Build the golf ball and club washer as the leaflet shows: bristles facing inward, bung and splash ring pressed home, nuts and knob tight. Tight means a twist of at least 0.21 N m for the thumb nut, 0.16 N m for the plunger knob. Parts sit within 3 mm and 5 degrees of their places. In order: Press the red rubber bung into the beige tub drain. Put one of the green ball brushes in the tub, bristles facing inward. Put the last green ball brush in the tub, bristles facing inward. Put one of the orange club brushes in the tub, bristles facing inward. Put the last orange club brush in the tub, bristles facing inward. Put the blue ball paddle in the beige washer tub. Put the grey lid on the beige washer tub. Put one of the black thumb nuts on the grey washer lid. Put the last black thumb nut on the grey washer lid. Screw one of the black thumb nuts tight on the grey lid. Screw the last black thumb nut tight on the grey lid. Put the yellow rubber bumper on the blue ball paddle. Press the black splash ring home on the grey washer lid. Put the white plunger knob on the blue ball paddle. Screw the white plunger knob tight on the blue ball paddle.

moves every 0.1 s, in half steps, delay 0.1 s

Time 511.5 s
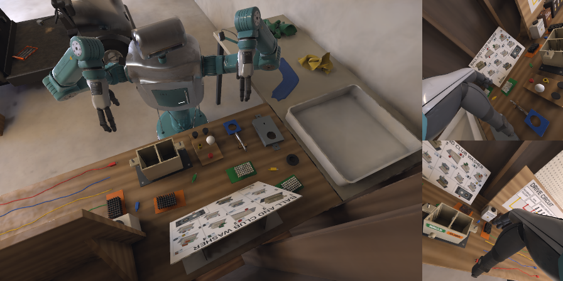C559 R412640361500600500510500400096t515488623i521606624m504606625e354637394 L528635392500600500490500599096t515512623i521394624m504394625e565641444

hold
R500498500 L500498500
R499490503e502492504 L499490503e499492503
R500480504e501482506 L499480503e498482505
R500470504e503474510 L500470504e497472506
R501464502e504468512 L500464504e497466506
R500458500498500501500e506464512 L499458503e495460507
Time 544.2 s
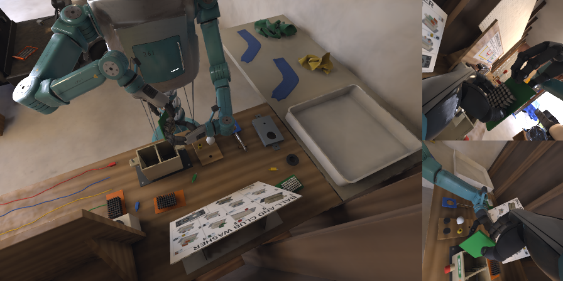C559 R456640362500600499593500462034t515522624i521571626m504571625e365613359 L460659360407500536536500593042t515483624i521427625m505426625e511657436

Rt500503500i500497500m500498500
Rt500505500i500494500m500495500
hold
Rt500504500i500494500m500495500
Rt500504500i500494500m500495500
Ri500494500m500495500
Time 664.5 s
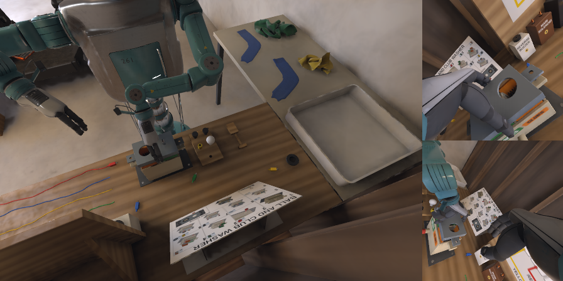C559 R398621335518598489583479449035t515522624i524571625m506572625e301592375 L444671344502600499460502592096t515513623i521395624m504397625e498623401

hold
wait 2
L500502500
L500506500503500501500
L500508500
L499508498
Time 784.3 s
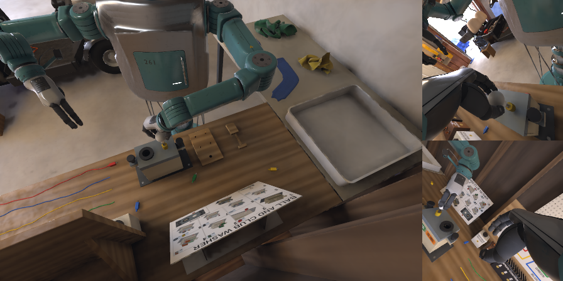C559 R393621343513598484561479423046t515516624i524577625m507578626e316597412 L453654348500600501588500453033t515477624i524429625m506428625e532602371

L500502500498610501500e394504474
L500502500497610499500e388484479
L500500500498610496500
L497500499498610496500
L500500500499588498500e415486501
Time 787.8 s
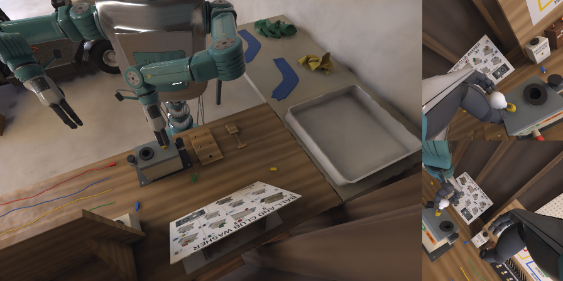C559 R393621343513598484561479423046t515516624i524577625m507578626e316597412 L453653348499600500434499575047t515484625i524422625m506422625e507587368

L499500503501416497500i500512500m500512500e449556497
L501502502502460499500t500497499i499501500m500501500
L502502499500514500500t502491497i499501499m500501498
L500502500500566500500t503484496i499503499m500503498
L500500500500598500500i499506499m500506498
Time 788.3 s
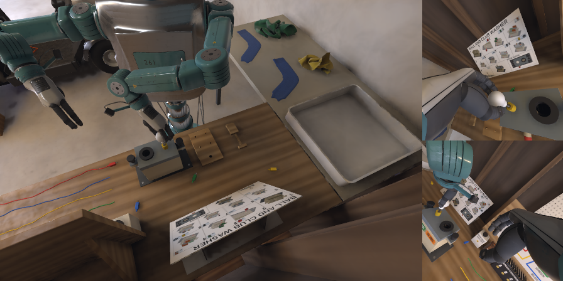C559 R393621343513598484561479423046t515516624i524577625m507578626e316597412 L453654348500600500423500563034t516476624i524427625m506427625e504592367

L500500500500608500500t500486497i499508498m500508498e579468504
L500500500500608500500i499509498
L500500500500608500500e598480514
L500500500501610502500
L503500501501610502500e601490529
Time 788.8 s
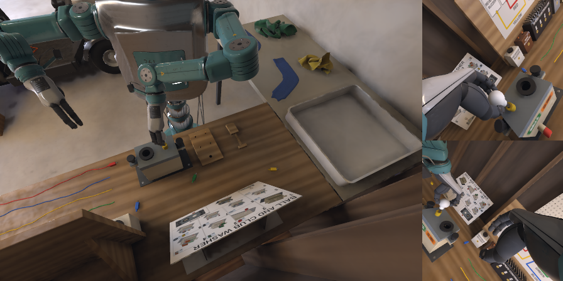C559 R393621343513598484561479423046t515516624i524577625m507578626e316597412 L453654348501600500510500600033t516476624i524428625m506428625e526587370

L503500501501606502500
L500500500501602502500
L499500498503596501500
L499500498501584502500e520482512
L499500498501572502500
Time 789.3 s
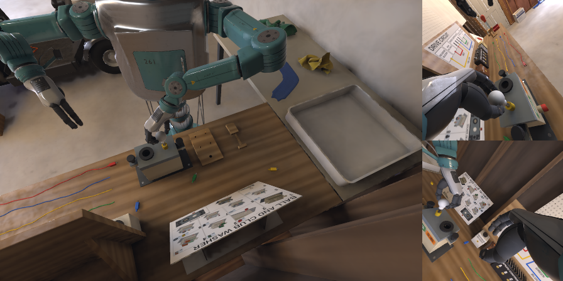C559 R393621343513598484561479423046t515516624i524577625m507578626e316597412 L453654348501600500583499555034t516476624i524428625m506428625e541584376

L501500497500568500500
L501500497500572500500e503550494
L499500498500574500500
L500500500500580500500t499485497
L500500500500592500500
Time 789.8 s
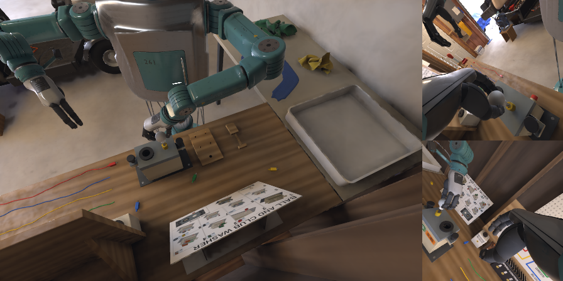C559 R393621343513598484561479423046t515516624i524577625m507578626e316597412 L453654348501600500600499493034t516477624i524428625m506428625e540594374

L498500501500604500500e429540472
L498500501500610500500
L498500501500610500500
L498500501500610500500e388502479
L498500501499610498500
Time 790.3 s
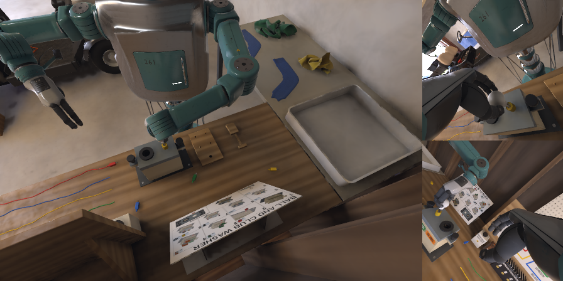C559 R393621343513598484561479423046t515516624i524577625m507578626e316597412 L453654348499600501551501414034t515477624i524428625m506428625e517601368

L498500501497610499500
L498500501499598498500e404488502
L498500501498558496500
hold
hold
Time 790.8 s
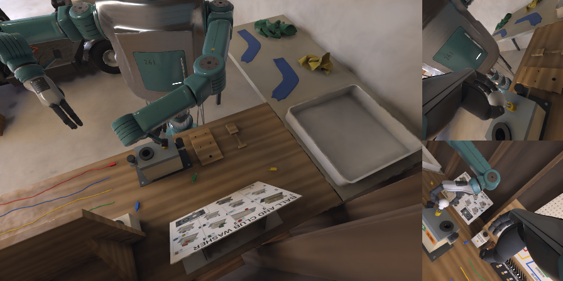C559 R393621343513598484561479423046t515516624i524577625m507578626e316597412 L452654348499600501489501401034t515477625i524429625m507428625e499600368

L500500500499502498500
hold
hold
Lt500486497i499506499m500505499
L500500500497494499500t500494499i500503500m500502500
L500500500497458499500t500501500i500499500m500500499
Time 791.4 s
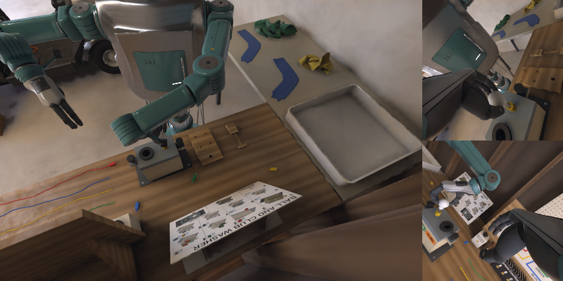C559 R393621343513598484561479423046t515516624i524577625m507578626e316597412 L452654348500600501489501401034t515477625i524428625m507428625e499599368

L501502502499416498500m500499500
L503502501499394498500t500501500i500498500m500498500e605506502
L502500499500390500500t501502500i500498500m500497500
L502498499501390502500t501503500i500496500m500496500e612494516
L502498499501390502500t501507500i500494500m500495500
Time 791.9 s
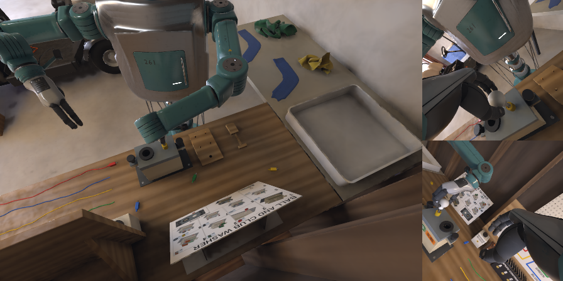C559 R393621343513598484561479423046t515516624i524577625m507578626e316597412 L452654348501600500563499422040t515480625i524426625m507425625e523600369

L502500499500390500500i500496500
L502500499500392500500t500503499e578462529
L500500500499406503500e553442524
L500498500499420503500
L501500502498428501500e509430513
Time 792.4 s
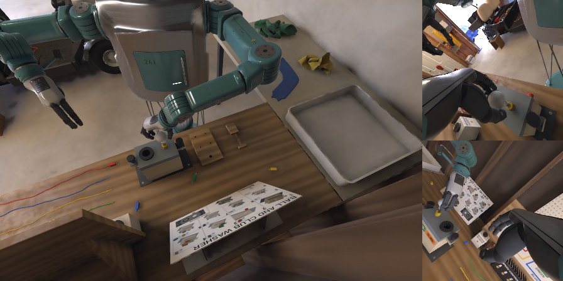C559 R393621343513598484561479423046t515516624i524577625m507578626e316597412 L453654348501600500600499503050t516486624i524421625m507421625e540589375

L501500502498432501500e492422511
L499500503501436502500e479432507
L499498503501438502500
L501504502502432499500
L498500496500418500500
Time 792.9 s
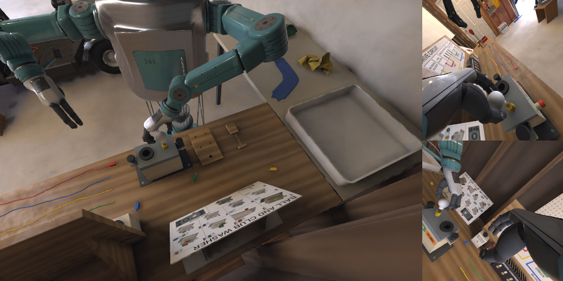C559 R393621343513598484561479423046t515516624i524577625m507578626e316597412 L453654348501600500584499554050t516486624i524421625m507421625e538577376

L498498496498406501500
L497496499498398501500e438506476
L499498498498392501500
L499500498500390500500e402506477
L500500500499390498500
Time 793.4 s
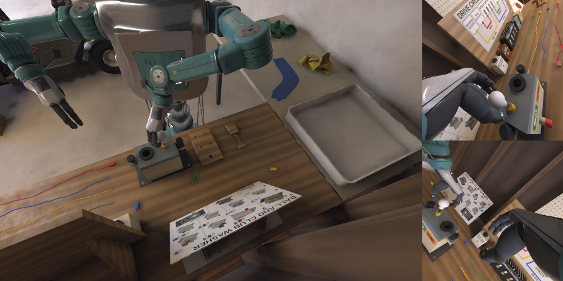C559 R393621343513598484561479423046t515516624i524577625m507578626e316597412 L453654348499600500506500600050t515486624i524421625m507421625e521580370

L501500502501390497500
L501500502502390499500t500496500i500503500m500503500e412524492
L498502501500390500500t500490500i500509500m500508500e424554492
L499500503501400497500t500488500i500512500m500511500e447578494
L502502504501440497500t500497500i500504500m500504500
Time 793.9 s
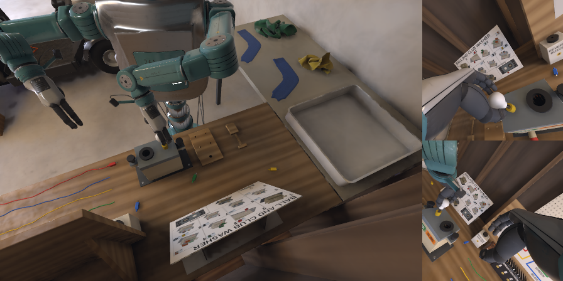C559 R393621343513598484561479423046t515516624i524577625m507578626e316597412 L452653348499600499420500560038t516480624i524427625m507426625e501591368

L501502502502490499500t500497500i499500500
L500502500500548500500t501490498i499501499m499502498
L500502500500588500500t502485497i499505499m499505498
L500500500500606500500t501487497m500506498
L502500499500608500500t500486497i499508498m500508498e587470507
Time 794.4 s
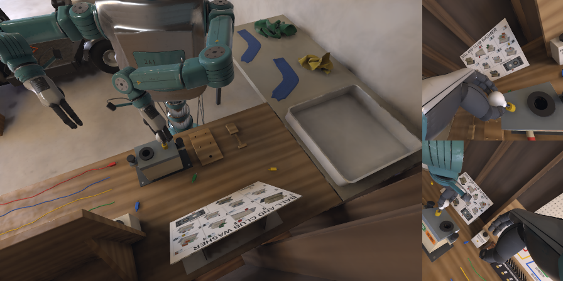C559 R393621343513598484561479423046t515516624i524577625m507578626e316597412 L452654348500600500438500578034t516477624i524428625m506427625e510590367

L502500499500608500500i499509498
L500500500500610500500e598482519
L500500500500610500500
L501500502501608502500e594494530
L500502500501604502500
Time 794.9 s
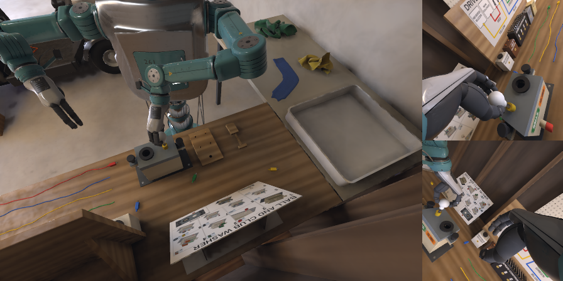C559 R393621343513598484561479423046t515516624i524577625m507578626e316597412 L452654348501600500531500595034t516477624i524429625m506428625e533586372

L502502499503600501500
Re498500501 L501502497503588501500e529484517
L501502497501576502500
L501502497501568502500
L500502496501568502500e507544496
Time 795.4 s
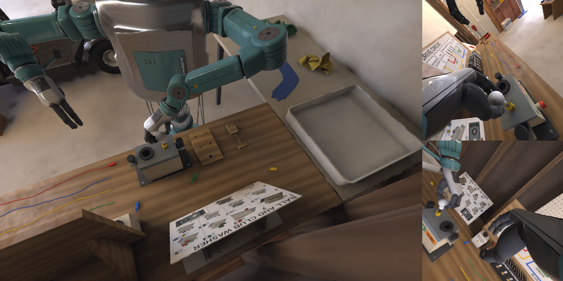C559 R393621343513598484561479423046t515516624i524577625m507578626e316597412 L453654348501600500590499543034t516477624i524429625m506428625e541584376

L498502496501572502500t498486497i499507499e499578489
L499502498501576502500
L500502500502586499500
L500502500502600499500
L498502501503608501500
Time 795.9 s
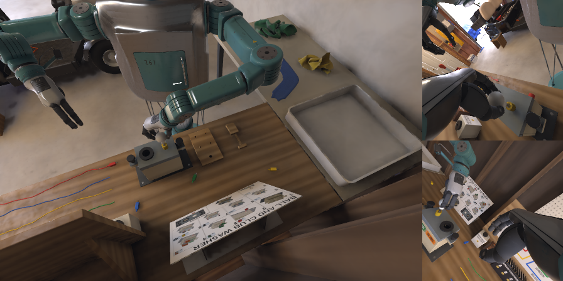C559 R393621343513598484561479423046t515516624i524577625m507578626e316597412 L453654348501600499597499474034t515477624i524429625m506428625e535600372

L497502499503610501500e398516472
L497502499500610500500
L496502502499610498500
L497502504501610497500e385492492
L498502501501606497500
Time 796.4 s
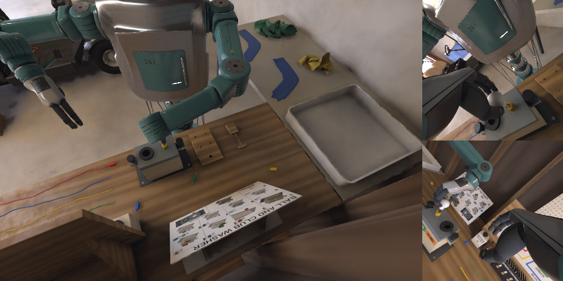C559 R393621343513598484561479423046t515516624i524577625m507578626e316597412 L453654348499600500531500405034t515477624i524429625m506428625e508602367

L498502501501574497500
L498502501501532497500
hold
hold
hold
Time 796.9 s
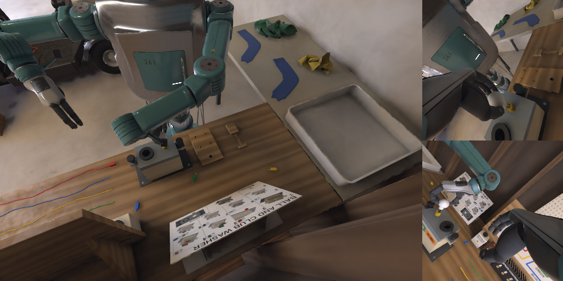C559 R393621343513598484561479423046t515516624i524577625m507578626e316597412 L453654348500600500489500401034t515477624i524429625m506428625e499601368

L499502503500500500500t500491498i500504499m500504499
L501502502500494500500t500498500i500501500m500501500
L500502500500458500500t500501500i500499500m500499500
L498502501500416500500t500501500i500498500m500498500e572504496
L500502500500394500500t500501500i500498500m500498500
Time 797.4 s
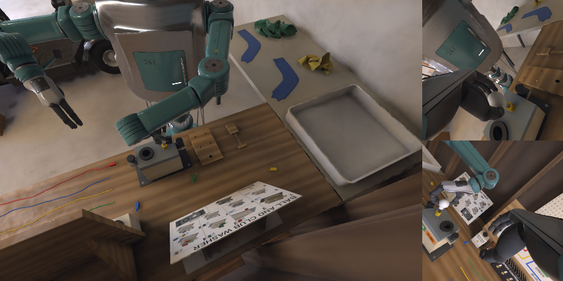C559 R393621343513598484561479423046t515516624i524577625m507578626e316597412 L452654348500600500517500402037t514480624i524428625m506427625e507602367

L502500499500390500500t500502500i500497500m500497500
L500498500502388499500t500506500i500494500m500495500e610500517
L500498500503388501500
L500498500501388502500t501504500e602478531
L500498500499392503500m500499500
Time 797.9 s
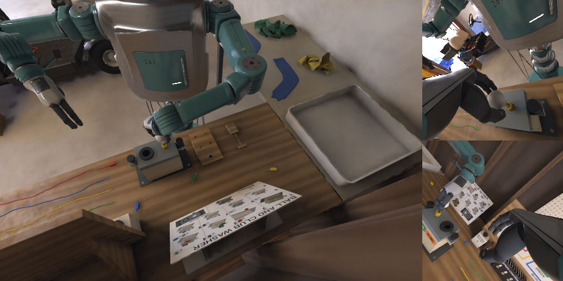C559 R393621343513598484561479423046t515516624i524577625m507578626e316597412 L453654348501600500592499461049t515485624i524421625m506422625e534600372

L498498501501406502500e555446523
L498498501501422502500e524416517
Re498498501 L500498500501430502500e500396513
L501498502499434503500
L501500502501438502500
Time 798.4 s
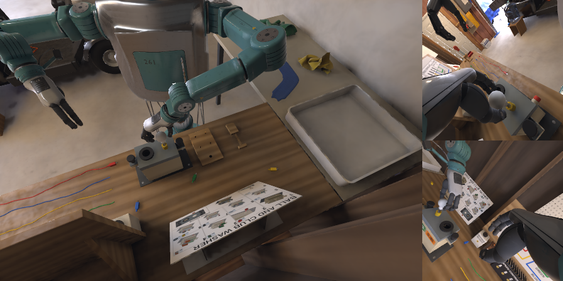C559 R393621343513598484561479423046t515516624i524577625m507578626e316597412 L453654348501600500595500532050t515486624i524421625m506421625e539579376

L501498502501440502500
L498500501502438499500
L497500499500424500500
L497500499498410501500
L499498498498400501500e445512477
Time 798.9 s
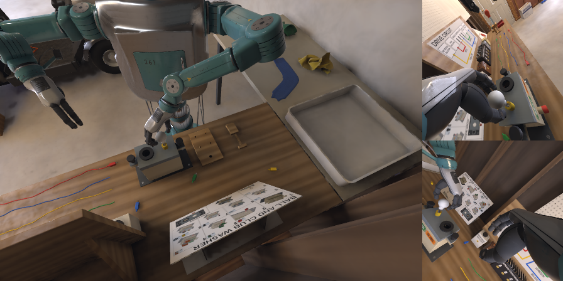C559 R393621343513598484561479423046t515516624i524577625m507578626e316597412 L453654348500600501557499582050t515486624i524421625m506421625e534578375

L499498498500394500500
L499500498500390500500e404506476
L499502498499390498500
L500500500499390498500e401518484
L499500503501390497500t500498500i500502500m500501500
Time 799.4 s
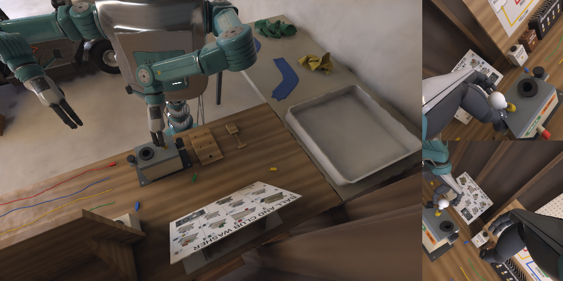C559 R393621343513598484561479423046t515516624i524577625m507578626e316597412 L453654347499600500464500593050t515486624i524421625m506421625e512581369

L499500503502390499500t500492500i500507500m500507500e426546491
L499502503502392499500t500488500i500512500m500511500e442576492
L501502502501426497500t500489500i500510500m500511500
L501502502501474497500t500498500i499500500m501500500
L501502502500532500500t502491498i499501499m500501499
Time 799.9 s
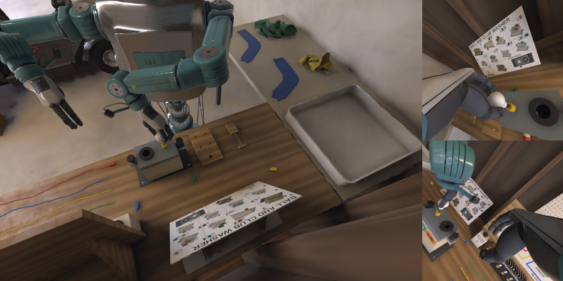C559 R393621343513598484561479423046t515516624i524577625m507578626e316597412 L452654348500600500411500546036t514479625i524430626m506428626e500592368

L501502502500578500500t502485496i499504498m500504497e547468500
L502502499500604500500i499506499m500506498
L500500500500610500500t500486497i499509499m500508498
L500500500500608500500
L500500500500608500500i499509498
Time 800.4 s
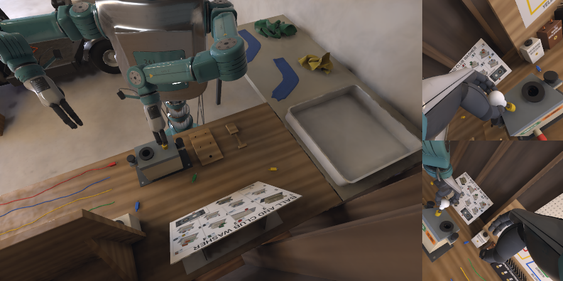C559 R393621343513598484561479423046t515516624i524577625m507578626e316597412 L453654348500600500477501597034t516477624i524429626m506428625e517586369

L503502501503610501500
L503502501503610501500e598498528
L502502499501606502500
L500502500501602502500e559488526
L502502499501590502500
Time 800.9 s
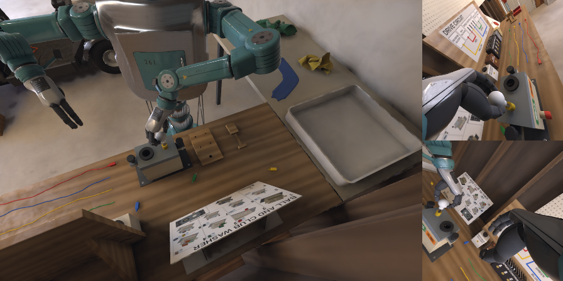C559 R393621343513598484561479423046t515516624i524577625m507578626e316597412 L453654348501600500567499574034t516477624i524429625m506429625e539584375

L501502497501576502500t499485496
L501502497503568501500
L500500496500566500500e503526496
L498500496500570500500e504570491
L499502498500574500500
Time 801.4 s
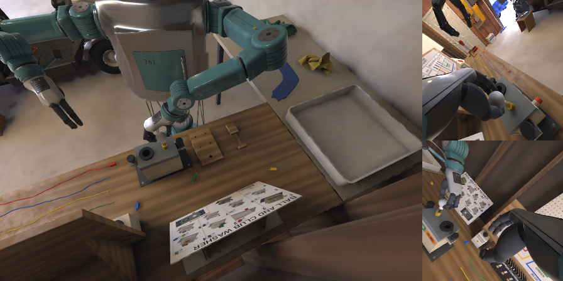C559 R393621343513598484561479423046t515516624i524577625m507578626e316597412 L453654348501600500598499518034t516478624i524429625m506429625e541588375

L502502499500582500500
L502502499500596500500
L500500500500606500500
L498500501500610500500
L497502499499610498500e391506473
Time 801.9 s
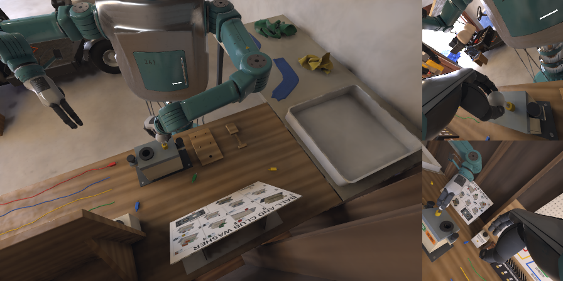C559 R393621343513598484561479423046t515516624i524577625m507578626e316597412 L453654348499600500578501437034t516478624i524430625m506429625e527602370

L497500499499610498500
L500500500499610498500
L500502500498610496500e389488499
L500500500496590497500
L500500500498550496500
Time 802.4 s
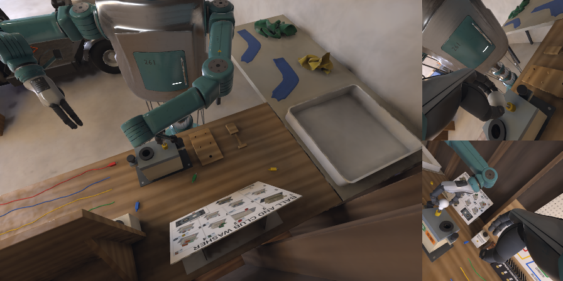C559 R393621343513598484561479423046t515516624i524577625m507578626e316597412 L453654348499600501495501400034t516478624i524430625m506429625e501601367

hold
Lt499484497i500506499
hold
hold
Lt500488498i499505499m500505499
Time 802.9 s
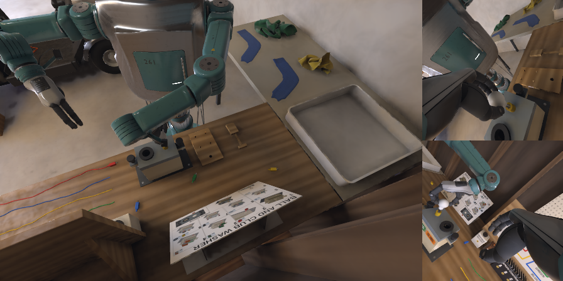C559 R393621343513598484561479423046t515516624i524577625m507578626e316597412 L453654348500600501488501401034t515478624i524430625m506429625e499600368

L500500500498494501500t500495499i500502499m500502499
L500500500498458501500t500501500i500499500m500499500
L500500500500418500500t500501500i500499500e575506497
L500500500500396500500t500502500i500498500m500499500
L500500500500390500500t501502500i500498500m500498500e610502508
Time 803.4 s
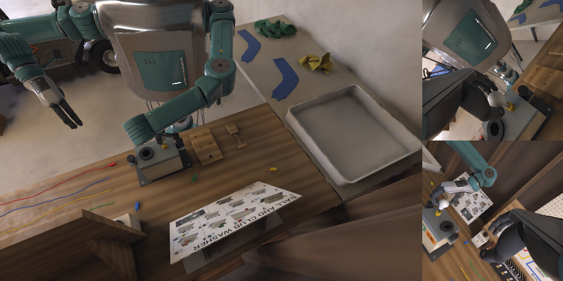C559 R393621343513598484561479423046t515516624i524577625m507578626e316597412 L453654348500600499536499407038t515480624i525428625m506427625e512601367

L500500500501388502500t501505500i500495500m500495500
L502500499501390502500t500505500i499494500m500494500e607490523
L502500499501390502500t500504500
L500498500501392502500
L500496500499404503500e556444525
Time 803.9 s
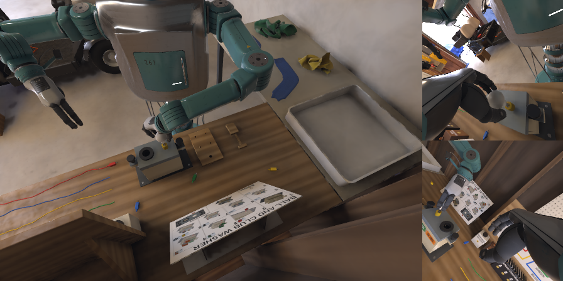C559 R393621343513598484561479423046t515516624i524577625m507578626e316597412 L453655348501600500596499470049t515485624i524422625m506421625e534599372

L500498500498418501500
L500500500498426501500
L500500500501432502500e497432508
L501498502501434502500
L499500503500436500500
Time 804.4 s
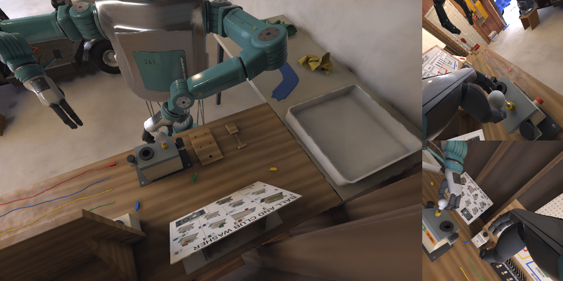C559 R393621343513598484561479423046t515516624i524577625m507578626e316596412 L453654348501600500589499545050t515486624i524421625m506421625e540581376

L498502501500428500500e485500492
L499500498501414502500
L499498498499404503500e455508478
L499498498498396501500
L499498498499392498500
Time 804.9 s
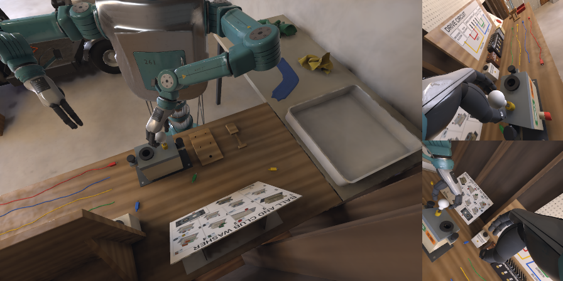C559 R393621343513598484561479423046t515516624i524577625m507578626e316597412 L453654348500600500532500595050t515486624i524421625m506421625e531582372

L497500499499390498500e401506475
L500500500499390498500
L500500500499390498500
L499502503502390499500t500494500i500504500m500504500e410526493
L498502501502388499500m500505500e423550495
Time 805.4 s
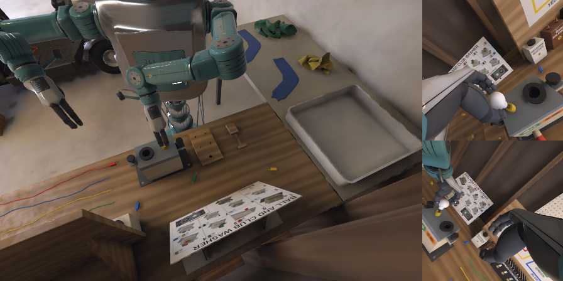C559 R393621343513598484561479423046t515516624i524577625m507578626e316597412 L453654348499600500438500579048t515484624i524422625m506422625e507587368

L498500501502406499500t500494500i500505500
L499502503502450499500t500496500i500504500m500505500
L501500502499504498500t500496500i500504500m500504500
L501500502500558500500t499500500i500504500m500505500
L501500502500592500500t500501500i500501500m500499500
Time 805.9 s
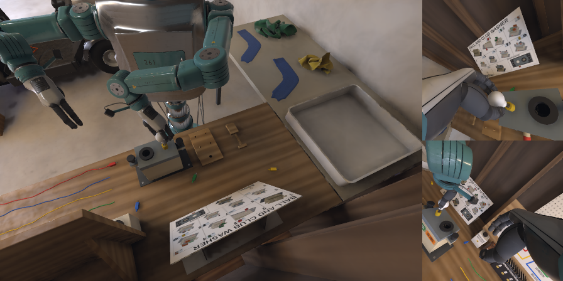C559 R393621343513598484561479423046t515516624i524577625m507578626e316597412 L452654348500600500421500561036t515479625i524428625m506428625e503592367

L501500502500606500500t500489498i500503500m500504499
L500500500500610500500t502475494i499509498m500509497e585474508
L500500500500610500500t503465488i498516496m499516494
L500500500500608500500t502468488i498517495e601482520
L502500499501608502500t502468488i498519495m499519493
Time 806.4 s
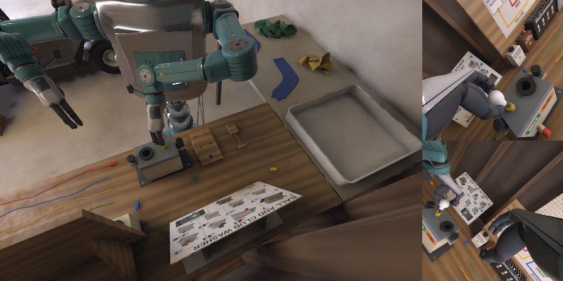C559 R393621343513598484561479423046t515516624i524577625m507578626e316597412 L452654348501600500507500600032t516475624i524428625m506428625e525586370

L502500499501608502500e585490530
L502500499501604502500t502468488m500518494
L502500499503596501500
L501500497503584501500
L501500497501572502500
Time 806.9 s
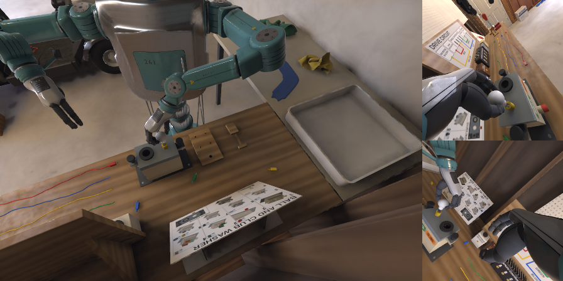C559 R393621343513598484561479423046t515516624i524577625m507578626e316597412 L453655348501600500582499557032t516476624i524429625m505430625e540583376

L500500496501566502500
L498498496500568500500e503548494
L499500498500572500500e499576489
L500500500500578500500
L500500500500588500500
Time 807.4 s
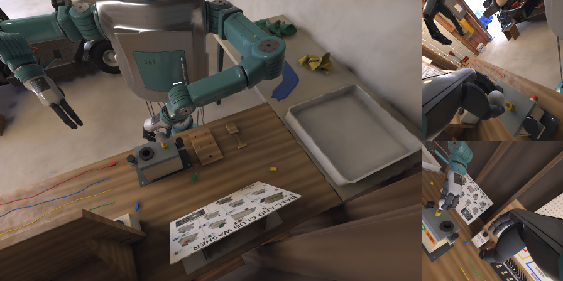C559 R393621343513598484561479423046t515516624i524577625m507578626e316597412 L453654348500600500600500497032t516476624i524429625m505430625e540595374

L498500501500602500500
L498500501500608500500
L500500500500610500500e400512473
L500500500500610500500
L498500501497610499500
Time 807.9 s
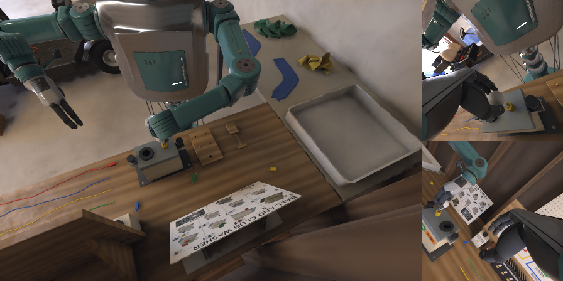C559 R393621343513598484561479423046t515516624i524577625m507578626e316597412 L453654348499600501556501417032t516476624i524429625m505429625e519602368

L498500501497610499500t501467488e388490493
L498500501499606498500
L498500501498570496500
L501500502498530496500
L501500502
